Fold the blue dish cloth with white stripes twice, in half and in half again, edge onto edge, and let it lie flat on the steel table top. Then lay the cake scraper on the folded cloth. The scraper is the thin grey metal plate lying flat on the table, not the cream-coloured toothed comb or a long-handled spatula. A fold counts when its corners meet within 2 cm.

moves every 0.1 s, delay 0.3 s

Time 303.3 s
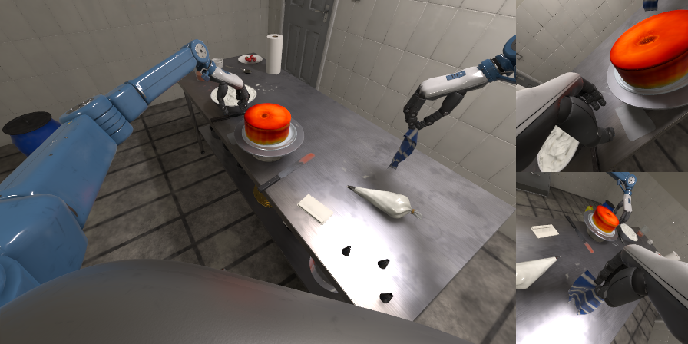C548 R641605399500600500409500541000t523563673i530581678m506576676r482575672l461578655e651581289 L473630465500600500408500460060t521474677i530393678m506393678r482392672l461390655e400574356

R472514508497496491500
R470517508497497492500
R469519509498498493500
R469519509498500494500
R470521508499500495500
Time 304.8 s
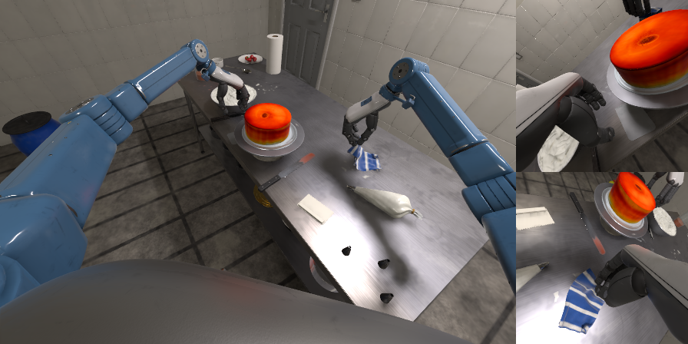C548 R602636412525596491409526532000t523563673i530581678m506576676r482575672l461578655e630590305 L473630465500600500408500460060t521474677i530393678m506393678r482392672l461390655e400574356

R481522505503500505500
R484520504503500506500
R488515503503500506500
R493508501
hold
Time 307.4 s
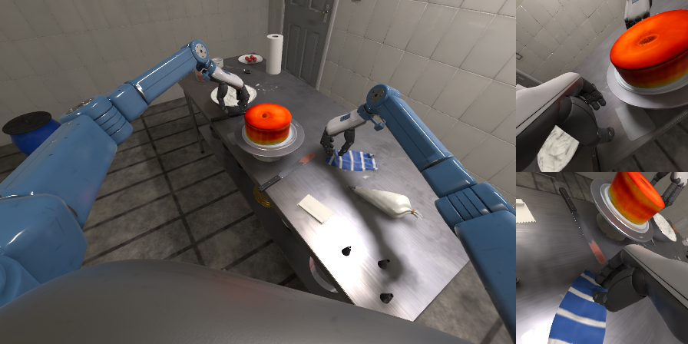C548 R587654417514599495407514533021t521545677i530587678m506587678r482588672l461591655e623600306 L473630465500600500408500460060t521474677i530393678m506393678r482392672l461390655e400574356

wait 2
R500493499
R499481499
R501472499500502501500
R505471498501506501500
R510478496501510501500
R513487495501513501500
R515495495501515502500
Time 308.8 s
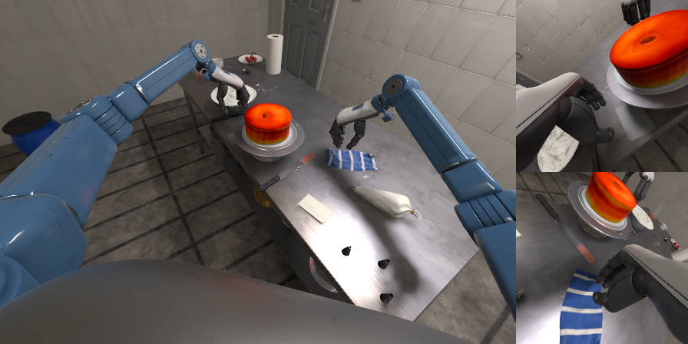C548 R593642416510599495417511555020t521546676i530587678m506587678r482588672l461591655e632600299 L473630465500600499408500460060t521474677i530393678m506393678r482392672l461390655e400574356

R516500495502516502500
R517500494502516501500
R516499494502515501500
R516500494502515501500
R516500495502516501500
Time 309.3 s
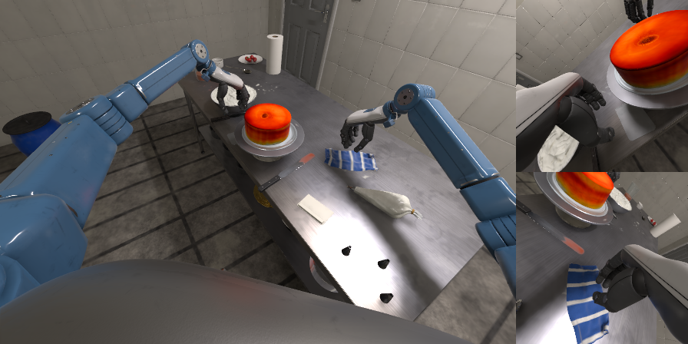C548 R602643413506600495437508578020t521546676i530587678m506587678r482588672l461591655e640603290 L473630465500600500408500460060t521474677i530393678m506393678r482392672l461390655e400575356

R517500494502516501500
R516500494502516501500
R515500494502516501500
R515501494502515501500
R514501495502514500500
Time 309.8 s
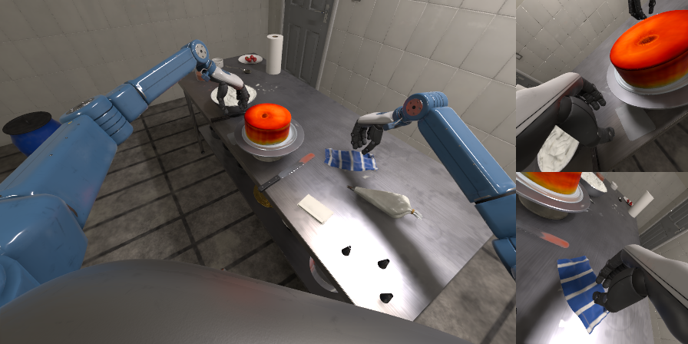C548 R610643411502600497462504593020t521546676i530587678m506587678r482588672l461591655e645606281 L473630465500600499408500460060t521474677i530393678m506393678r482392672l461390655e400575356

R513503496502514500500
R512504496502514500500
R510505496502513500500
R509506497502513500500
R509507497502512500500
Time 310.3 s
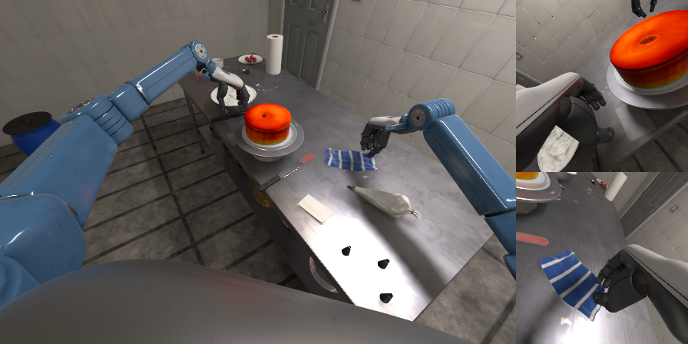C548 R618644409500600500490500599020t521546676i530587678m506587678r482588672l461591655e648609274 L473630465500600500408500460060t521474677i530393678m506393678r482392672l461390655e400575356

R508508497502512499500e498506498
R507507498502511499500
R506506498502509499500
R504504498502506499500
R502501498501503499500
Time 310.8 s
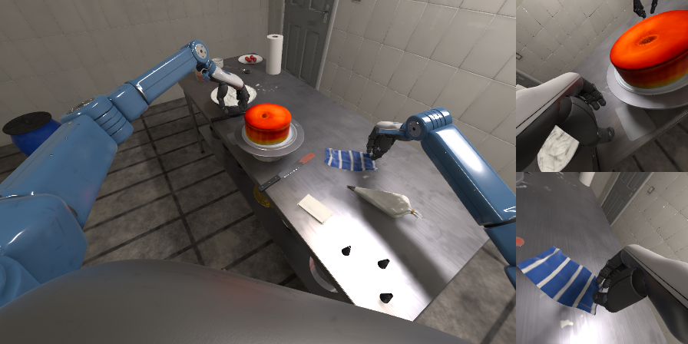C548 R623648408500600504514496599020t521546676i530587678m506587678r482588672l461591655e648613270 L473630465500600500408500460060t521474677i530393678m506393678r482392672l461390655e400574356

hold
hold
hold
hold
R499499499
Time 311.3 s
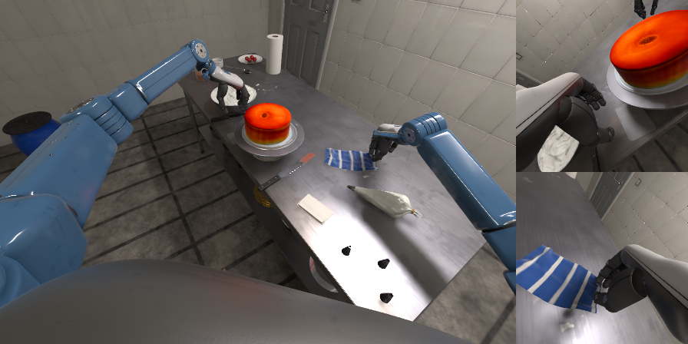C548 R625650408501600506523493597020t521546676i530587678m506587678r482588672l461591655e648615268 L473630465500600500408500460060t521474677i530393678m506393678r482392672l461390655e400574356

hold
R499499499
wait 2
R499505499
R499512498500501500500
R499515498
R500513498
R500508498
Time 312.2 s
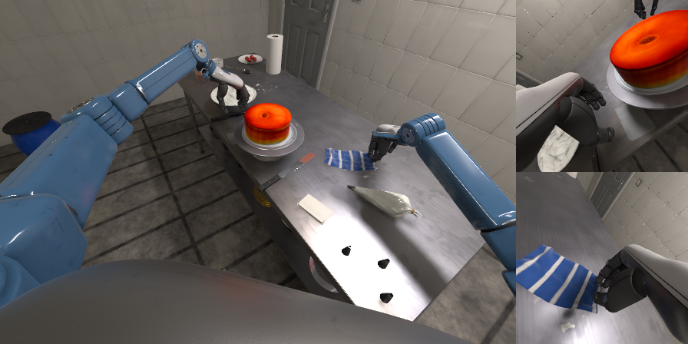C548 R625652408501600506523494597020t521546676i530587678m506587678r482588672l461591655e648615268 L473630465500600500408500460060t521474677i530393678m506393678r482392672l461390655e400574356

hold
hold
hold
hold
hold
hold
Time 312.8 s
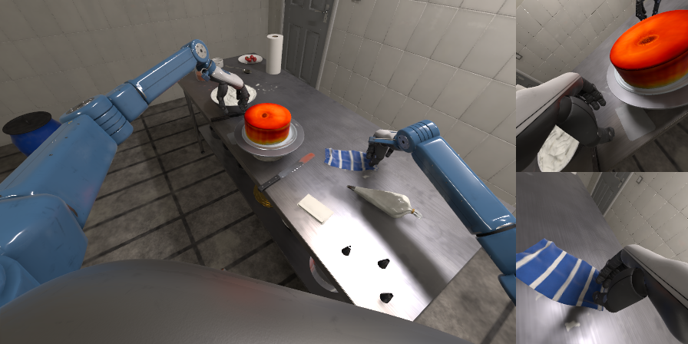C548 R624656407502600506524494597020t521546676i530587678m506587678r482588672l461591655e647617267 L473630465500600500408500460060t521474677i530393678m506393678r482392672l461390655e400574356

R499499499
R499500499
hold
R500500499
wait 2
Rt500500501
R500500500t500497501i500502500m500503500r500502500l500503500
R500501501t500492500i500506500m500506500r500506500l500506500
R501501502t500488500i500509500m500509500r500509500l500509500
R501500502t501484500i500510500m500510500r500510500l500510500
R501500502500500500500t501481500i500510500m500511500r500510500l500510500
R501500502t501481499i500511500m500511500r500510500l500510500
R501500502t500481499i500511500m500510500r500511500l500510500
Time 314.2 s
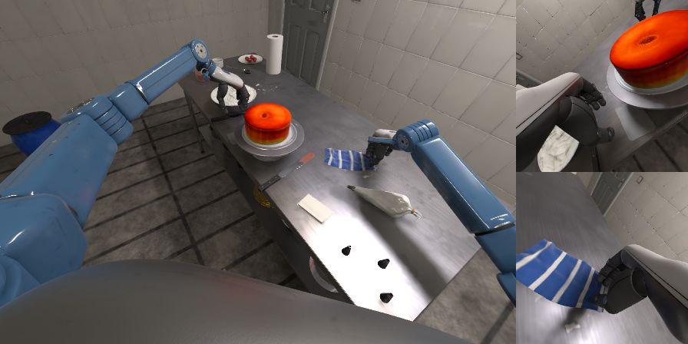C548 R625657408501600506524494597031t521541676i530593678m506593678r482594672l461597655e646617268 L473630466500600500408500460060t521474677i530393678m506393678r482392672l461390655e400574356

R501500502t500486499m500507500l501507500
R501500502
R501500502t500498500
R501500502t500501501l500501500
R501500502t500504501
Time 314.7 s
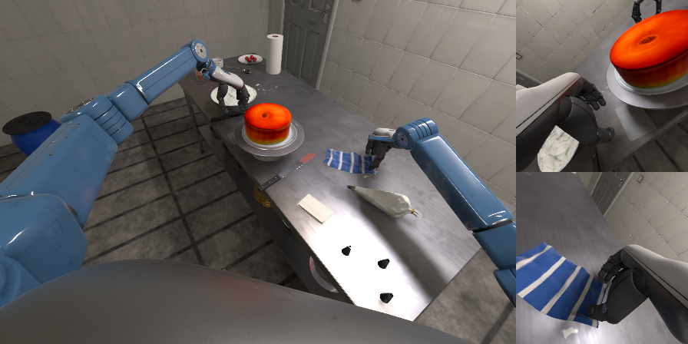C548 R625656410501600505524494597075t522514675i530610678m506610678r482611672l461613655e646617270 L473630465500600500408500460060t521474677i530393678m506393678r482392672l461390655e400574356

R501500503t499507501
R500500503t500508501
R500500503t500508501
R501500502t500507501
R501500502
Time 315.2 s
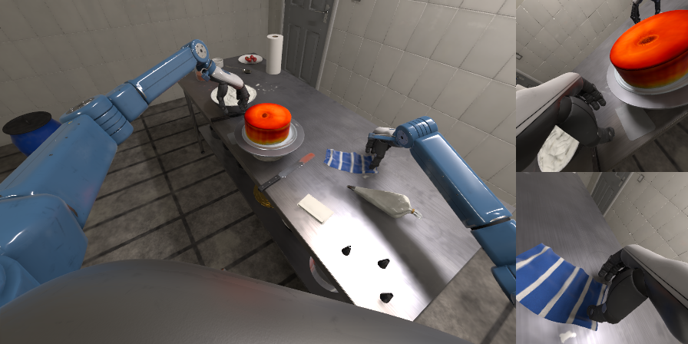C548 R626656412501600505524495597076t521514676i530611678m506611678r482612672l461615655e645616271 L473630466500600500408500460060t521474677i530393678m506393678r482392672l461390655e400574356

Rt500504500
R500500500
hold
hold
R500497499500500500500t500502500
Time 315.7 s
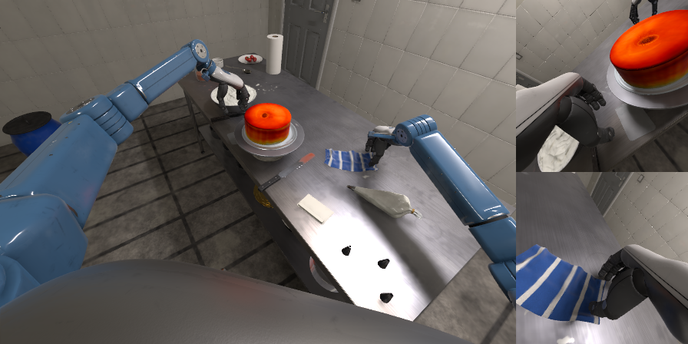C548 R626656413501600505524495597067t521523677i530611678m506611678r482612672l461615655e644616273 L473630465500600500408500460060t521474677i530393678m506393678r482392672l461390655e400574356

R500490499t500504500i500496500m500497500r500496500l500497500
R500482499501499500500t500507500i500493500m500493500r500493500l500493500
R500481498501496500500t500509500i500490500m500490500r500490500l500490500
R500485497500493500500t500510500i500490500m500490500r500490500l500490500
R500491498500491500500t500511500i500490500m500490500r500490500l500490500
R500494499500490500500t500504500i500495500m500495500r500496500l500495500
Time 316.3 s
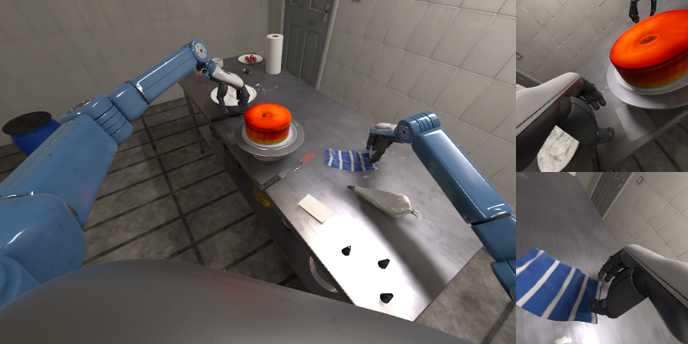C548 R626652413501600506523494597055t521529677i530605678m506606678r482606672l461609655e645615273 L473630465500600499408500460060t521474677i530393678m506393678r482392672l461390655e400574356

R500496498500490500500t500504500i500495500m500495500r500495500l500495500
R500496497500490500500t500503499i500498500m500499500r500496500l500496500
R500496497500490500500t501513496i500494498m500497499
R500496498500490501500t500501500i500498500m500498500
R499496498499490501500t500504500i500497500
